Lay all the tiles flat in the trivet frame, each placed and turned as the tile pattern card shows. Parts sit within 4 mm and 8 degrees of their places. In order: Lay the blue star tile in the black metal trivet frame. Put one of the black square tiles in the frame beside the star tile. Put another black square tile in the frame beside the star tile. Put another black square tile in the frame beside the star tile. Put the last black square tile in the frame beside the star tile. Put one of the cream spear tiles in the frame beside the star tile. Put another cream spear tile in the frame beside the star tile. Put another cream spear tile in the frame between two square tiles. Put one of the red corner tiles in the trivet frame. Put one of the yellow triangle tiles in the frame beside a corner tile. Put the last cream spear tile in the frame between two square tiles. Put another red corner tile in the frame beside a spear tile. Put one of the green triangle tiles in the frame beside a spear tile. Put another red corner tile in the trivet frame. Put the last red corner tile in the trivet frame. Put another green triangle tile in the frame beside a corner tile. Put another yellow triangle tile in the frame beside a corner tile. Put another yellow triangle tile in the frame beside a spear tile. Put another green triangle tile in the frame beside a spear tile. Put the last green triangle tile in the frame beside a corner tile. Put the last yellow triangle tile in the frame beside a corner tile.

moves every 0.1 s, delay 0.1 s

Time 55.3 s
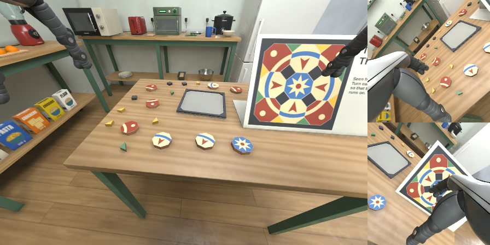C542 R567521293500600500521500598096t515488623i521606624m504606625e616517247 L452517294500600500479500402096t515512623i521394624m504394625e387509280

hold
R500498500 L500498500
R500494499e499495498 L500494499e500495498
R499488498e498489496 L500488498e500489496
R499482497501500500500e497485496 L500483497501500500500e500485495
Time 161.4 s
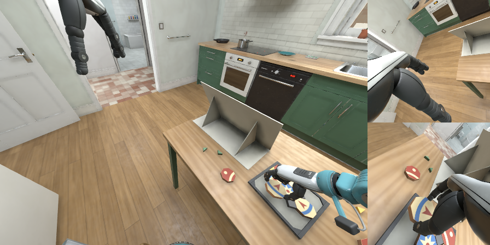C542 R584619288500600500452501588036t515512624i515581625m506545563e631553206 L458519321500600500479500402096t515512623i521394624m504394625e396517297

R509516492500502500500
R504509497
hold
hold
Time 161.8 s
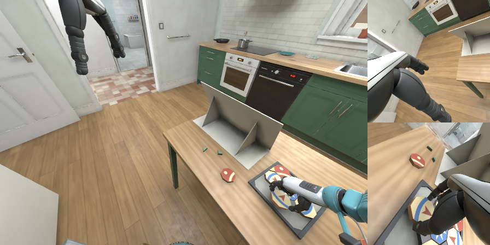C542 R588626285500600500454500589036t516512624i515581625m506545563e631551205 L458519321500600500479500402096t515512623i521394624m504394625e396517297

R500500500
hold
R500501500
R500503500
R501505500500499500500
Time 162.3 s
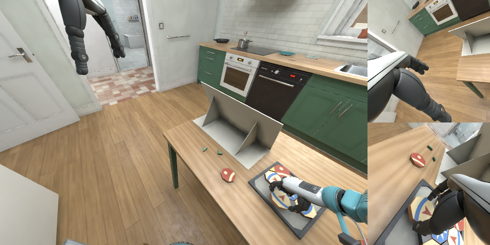C542 R588626285500600500454500589036t516512624i515581625m506545563e631551205 L458519321500600500479500402096t515512623i521394624m504394625e396517296

R502505500
R502505501t500510499
R501505501
R500505501
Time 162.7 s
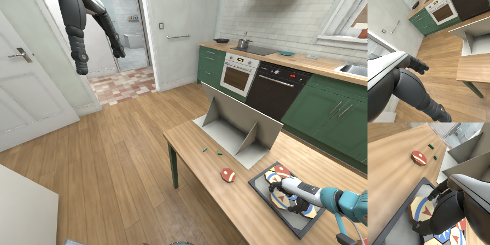C542 R588629285500600500453500588036t516512624i515581625m506545563e631554205 L458519321500600500479500402096t515512623i521394624m504394625e396517296

R500505500
hold
hold
hold
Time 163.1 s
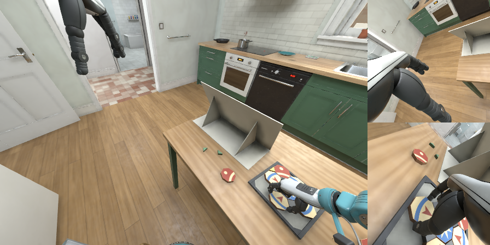C542 R588630285500600500453500588036t516512624i515581625m506545563e631555205 L458519321500600500479500402096t515512623i521394624m504394625e396517296

hold
Re499504497
Re497511494
R500500500e495518491
Re493522490
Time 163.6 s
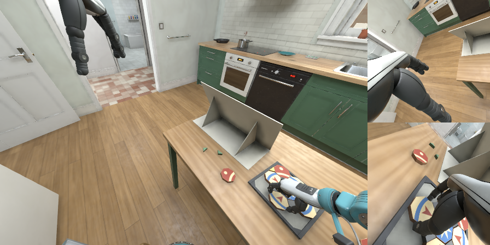C542 R588630285500600500453500588036t516512624i515581625m506545563e630559203 L458519321500600500479500402096t515512623i521394624m504394625e396517297

Re491526488
Re488530488
Re485533488
Re485529491
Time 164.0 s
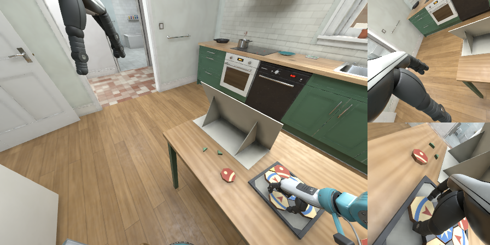C542 R588630285500600500453500588036t516512624i515581625m506545563e625571198 L458519321500600500479500402096t515512623i521394624m504394625e396517296

hold
hold
Rt499511499
hold
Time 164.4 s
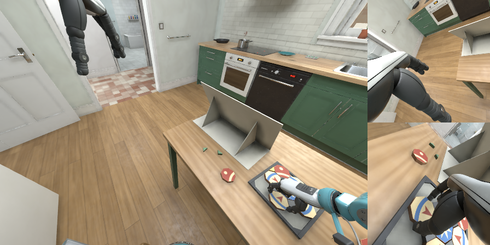C542 R589630285500600500453500588036t515512624i515581625m506545563e622575197 L458519322500600500479500402096t515512623i521394624m504394625e396517296

hold
Rt500505500i500494500
Rt501500500i500499500
R500499500t501499500i500501500
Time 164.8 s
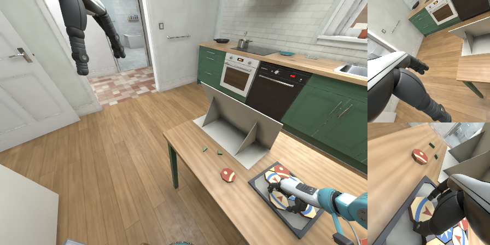C542 R589630285500600500453500588037t515511624i515581626m506545563e623575197 L458519322500600500479500402096t515512623i521394624m504394625e396517297

Rt501499500i500502500
R500497500t500498500i500502500
R500493500t500497500i500503500
R500487500t500497500i500503500m500500501
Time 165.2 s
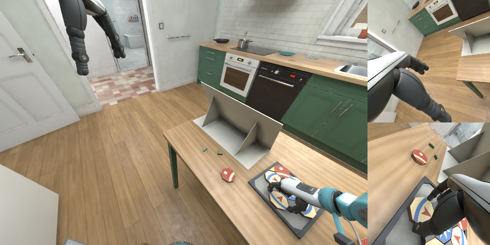C542 R588629285500600500453500588041t515509624i515584625m506545563e623574197 L458519322500600500479500402096t515512623i521394624m504394625e396517297

R499483501500501500500i500503500m500499505
R491484506500508500500t500498500i500503500m500498507
R482488512500516500500m500499507
R470492519500526500500m500500506e478547525
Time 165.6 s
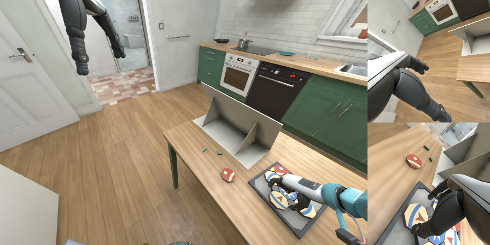C542 R585622288500600500464500593044t515506624i515587626m506543570e623577200 L458519322500600500479500402096t515512623i521394624m504394625e396517297

R460495525500534500500e461566542
R454497530501540500500e444569558
R451499532501542500500m500500501
R451502531500541500500
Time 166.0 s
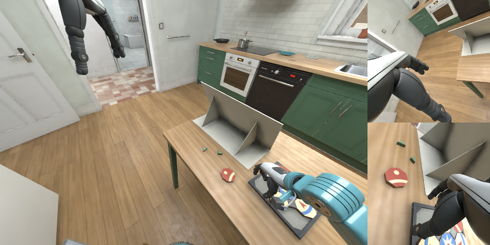C542 R567621300500600500518500598045t515506624i515588626m506543573e601603222 L458519321500600500479500402096t515512623i521394624m504394625e396516296

R454505527500538500500
R462506521500530499500
R473507515500522499500
R484508510500513499500
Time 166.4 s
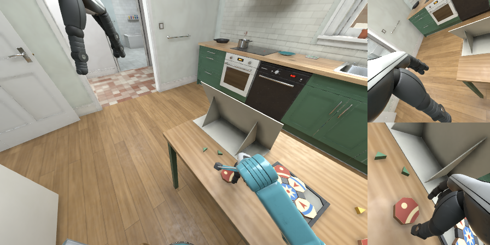C542 R551623310500600500560500580045t515506624i515588626m506543574e577611240 L458519321500600500479500402096t515512623i521394624m504394625e396516296

R492507505500507500500
R497504502
hold
hold
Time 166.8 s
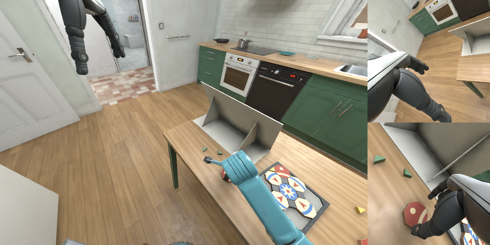C542 R549625311500600500565500576045t515506624i515588626m506543574e573611242 L458519321500600500479500402096t515512623i521394624m504394625e396517297

hold
hold
R500511499
R500520499
R500518499
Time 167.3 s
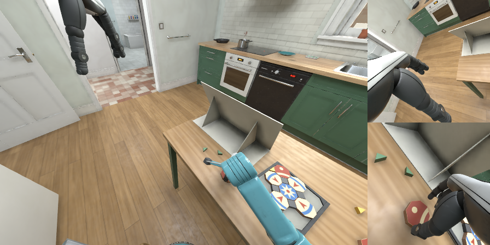C542 R549629311500600500565500576045t515506624i515588626m506543574e573612239 L458519321500600500479500402096t515512623i521394624m504394625e396517297

R500511500t500502500i500498500
R500505500t500504500i500496500
R500503500t500504500i500495500
Rt500504500i500495500
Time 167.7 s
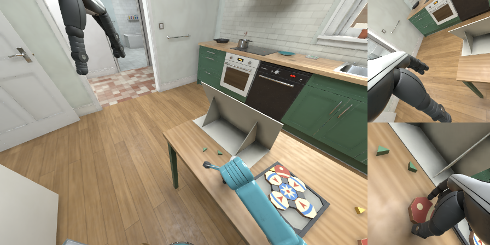C542 R549632311500600500565500576040t515509624i515584625m506543574e573613238 L458519321500600500479500402096t515512623i521394624m504394625e396517296

Rt500504500i500495500
Rt500499500i500495500
Rt500501500i500499500
Rt500505500i500495500m500500499
Rt500510499i500492499m500500497
Rt501511499i501490499
R500497500t500512499i501489499m500500497
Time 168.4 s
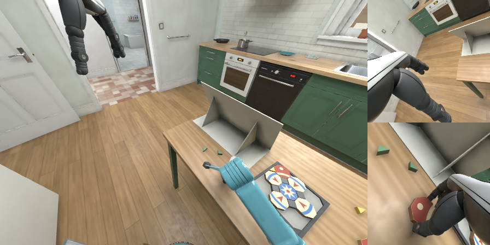C542 R549632311500600500565500576036t515511624i515580625m506543572e573613238 L458519321500600500479500402096t515512623i521394624m504394625e396517296

R500493500m500500497
R499486500m500500497
R501480499500499500500t501512499m500500497e503496510
R510479497500496500500
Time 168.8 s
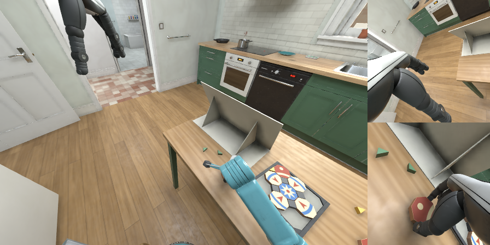C542 R549628311500600500564500576036t515511624i515580625m506543568e574612240 L458519321500600500479500402096t515512623i521394624m504394625e396517296

R521482493500493500500m500500497
R534487488500489500500
R544491484500485500500
R549497483500483500500i501488499m500501498
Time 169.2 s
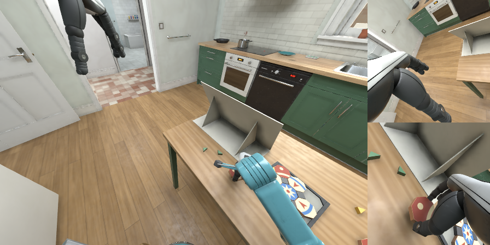C542 R560622307500600500554500584035t515511624i515580625m506543565e587609233 L458519321500600500479500402096t515512623i521394624m504394625e396517296

R548502484500484500500e550480457
R539506487500487500500
R528508490500491500500
R517509494500494500500
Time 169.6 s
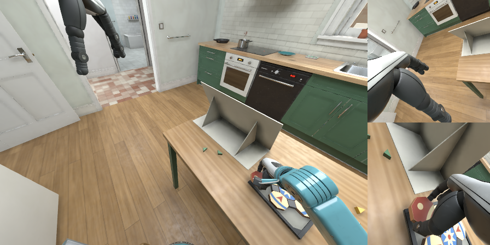C542 R578623300500600500535500594036t515511624i515580626m506544563e603602217 L458519321500600500479500402096t515512623i521394624m504394625e396517297

R509508497
hold
R501501500
hold
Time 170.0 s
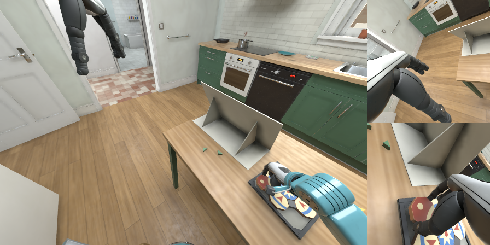C542 R581625299500600500531500595036t515511624i515580626m506544563e605601214 L458519321500600500479500402096t515512623i521394624m504394625e396517297

hold
R500501500
R499504500
R499506500
R499506500500499500500
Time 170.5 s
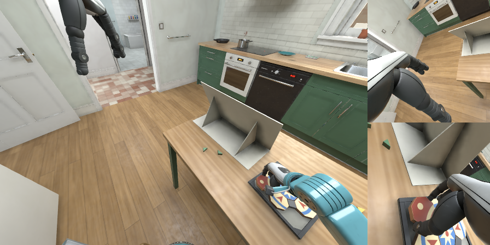C542 R581627299500600500531500595036t515511624i515580626m506544563e605601213 L458519321500600500479500402096t515512623i521394624m504394625e396517296

R500505500
R502504500
R502504500
R501504500
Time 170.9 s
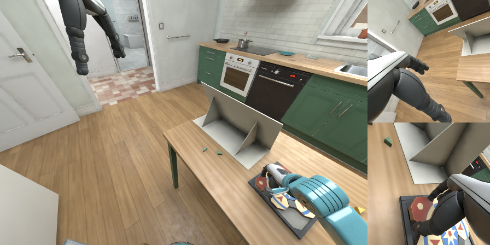C542 R581629299500600500531500595036t515511624i515580626m506544563e605601212 L458519321500600500479500402096t515512623i521394624m504394625e396517297

hold
hold
R500500500
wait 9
R500499500t500507500i500493500
Rt500501500i500499500
R500499500t500499500i500501500
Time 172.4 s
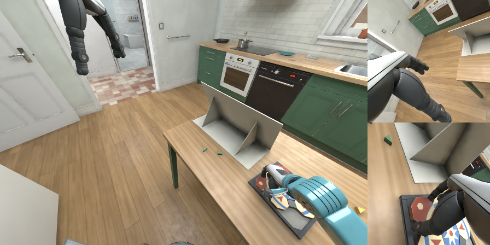C542 R581630299500600500531500595037t515511624i515581626m506544563e604601212 L458519321500600500479500402096t515512623i521394624m504394625e396517296

R500499500t500499500i500501500
R500496499t500498500i500502500
R500493499t500497500i500502500
R500488500t500497500i500504500m500500501
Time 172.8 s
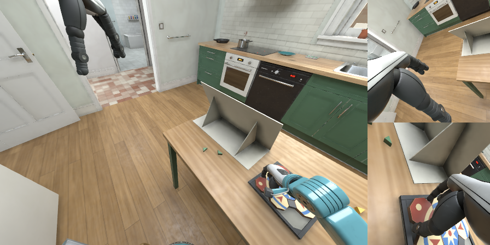C542 R581628299500600500531500595040t515508624i515583626m506544563e605601212 L458519321500600500479500402096t515512623i521394624m504394625e396517297

R499484501500501500500t500504500i500498500m500499511
R489484506500502500500t500511500i500491500
R477487511500503500500t500512500i500490500
R464491521500505500500t500511500i500489500
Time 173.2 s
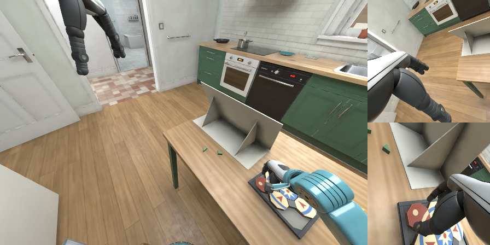C542 R578622301500600500532500595031t515514624i515578626m506543573e604601216 L458519321500600500479500402096t515512623i521394624m504394625e396517297

R454495529499506500500t500509500
R451498538499507500500t500508500i500493500
R455500545500508499500t501501500i501494499
R464504550501508499500t501500500i500497500
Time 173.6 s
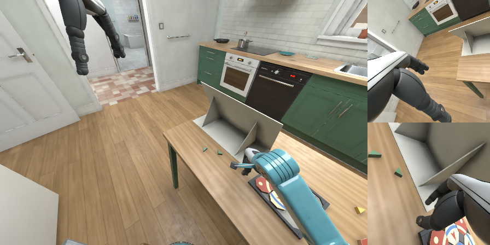C542 R558621317500600499543501590015t515525624i515568626m506543574e585607243 L458519321500600500479500402096t515512623i521394624m504394625e396517297

R472506551501507500500t500501500i500497500e472488543
R482508543501505501500t500505499i500494499m500500499e486484535
R490508532501504501500t500501500i500499500m500501500e491488523
R495508519t500501500i500502500
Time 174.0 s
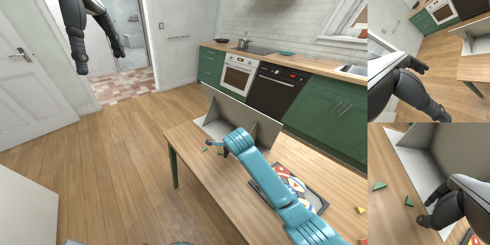C542 R549623335500600499551500586011t516527624i515563625m506543574e576602258 L458519321500600500479500402096t515512623i521394624m504394625e396517296

R497507510m500500501
hold
R501502501500500500500
R501501500
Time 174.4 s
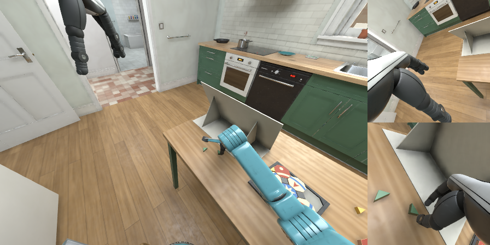C542 R549625338500600500551500586013t515527624i515566626m506544575e574602259 L458519321500600500479500402096t515512623i521394624m504394625e396517297

hold
R499501500
R497509501
R494517502
R495516502
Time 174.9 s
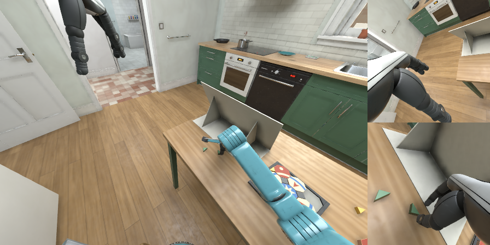C542 R548628338500600500551500586013t515527624i515567626m506543575e573602259 L458519321500600500479500402096t515512623i521394624m504394625e396517297

R498510501t500503500i500497500
R500505500t500505500i500495500
R500503500i500495500
Rt499504500i500494500
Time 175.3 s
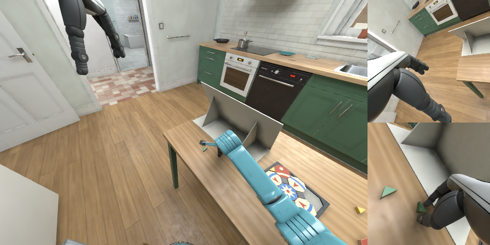C542 R547632339500600500551500586008t516530624i515563626m506543574e573603258 L458519321500600500479500402096t515512623i521394624m504394625e396517297

Rt499504500i500494500
Rt500504500i501494500
Rt500504500i501494500
Rt500501499i500497499
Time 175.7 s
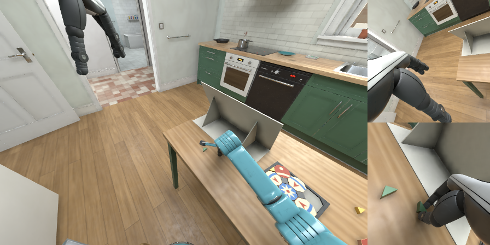C542 R547632339500600500551500586001t515534625i516557626m506543574e573603258 L458519321500600500479500402096t515512623i521394624m504394625e396517297

Rt501505498i501494497m500500498
Rt501506498i501494497m500500497
Rt501507498i501494498m500500497
R500497500m500500497
